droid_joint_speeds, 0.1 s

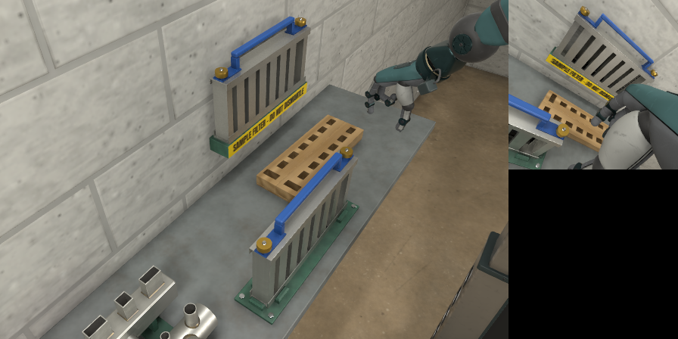R joints 107 1 136 6 0, -53 -412 332, 0 0 -100, -30 -95 0, 39, tips 15 10 124, 15 84 126, 6 44 74. Torso joints 803. Base. Camera 695 -213 844, -61 -42 -67, -58 82 0

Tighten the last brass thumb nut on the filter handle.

[0.00, -0.01, 0.02, -0.03, -0.01, 0.59, 0.000, 0.000, 0.000, 0.000, 0.000, 0.000, 0.000, 0.000, 0.000, 0.000, 0.000, 0.000, 0.00]
